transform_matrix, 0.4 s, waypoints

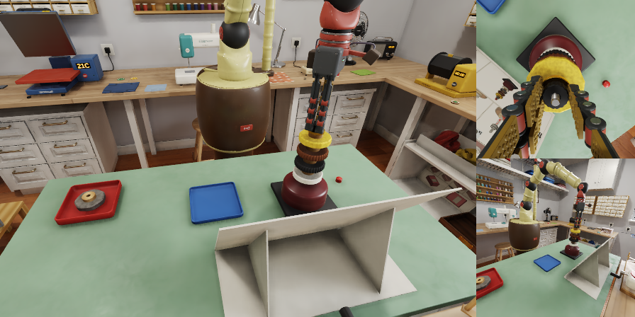R 684 0 270, 0 0 -100, -64 77 0, 30. Base. Camera 1150 -380 547, -77 28 -57, 33 94 0
matrix: -0.766 -0.643 -0.003 0.684 -0.643 0.766 -0.005 0.000 0.005 -0.002 -1.000 0.270; gripper: 0.030
base: 0.000 0.000 0.000

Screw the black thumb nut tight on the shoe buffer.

matrix: -0.767 -0.641 -0.003 0.685 -0.641 0.767 0.004 0.002 0.000 0.004 -1.000 0.268; gripper: 0.042
